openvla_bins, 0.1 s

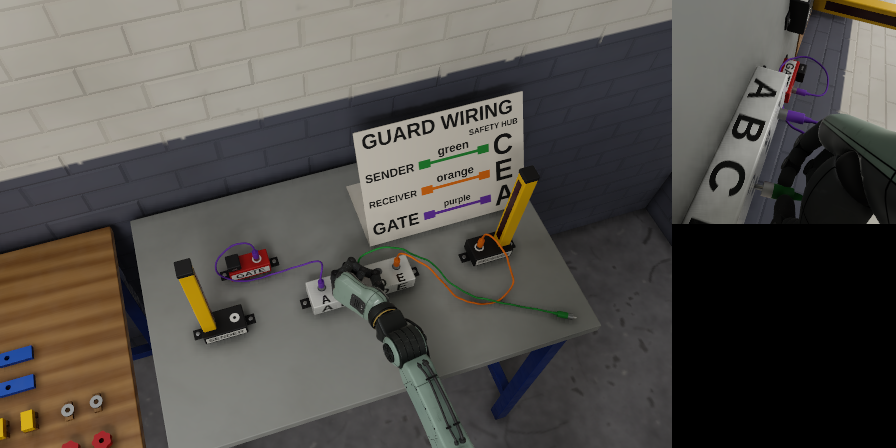R 54 98 1473, 17 -57 80, -97 -23 4, 0, tips 21 41 129, 27 68 131, 8 54 75, -13 52 68. Base. Camera 1376, -1 -53 -85

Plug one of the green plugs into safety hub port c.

128 127 127 133 125 130 0 128 128 128 128 128 128 128 128 128 128 128 128 128 128 128
